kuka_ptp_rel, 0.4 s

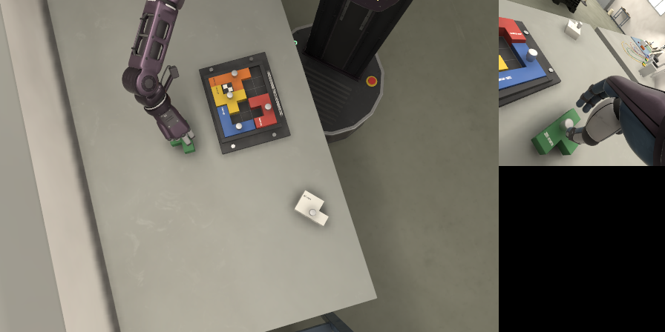R joints 85 44 -102 55 133 -58 -71, 593 -249 83, 0 1 -100, 41 91 0, 33, tips 12 16 104, 18 62 105, 3 62 105, -7 27 57, -16 28 52. Torso joints 638. Base. Camera 745 32 1130, -14 -8 -99, -48 88 0

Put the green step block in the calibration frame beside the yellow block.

PTP_REL {A1 -0.66, A2 -0.71, A3 0.67, A4 -2.08, A5 0.55, A6 -1.25, A7 -2.23}
GRIP(33.1)
